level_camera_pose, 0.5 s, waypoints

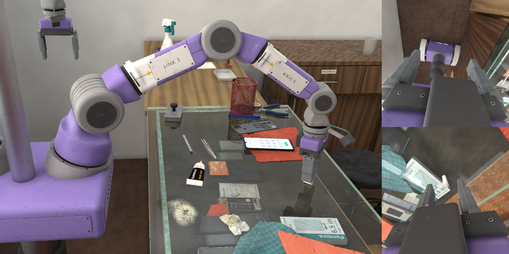R 353 591 894, 6 100 -3, 55 0 83, 46. L -431 387 1268, 0 100 0, 99 0 11, 94. Camera 627, 1 45 89, 100 -3 0
R588648474506600497555500583046 L392597567500600500599500511094

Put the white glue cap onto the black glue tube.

R588651473506600497555500583038
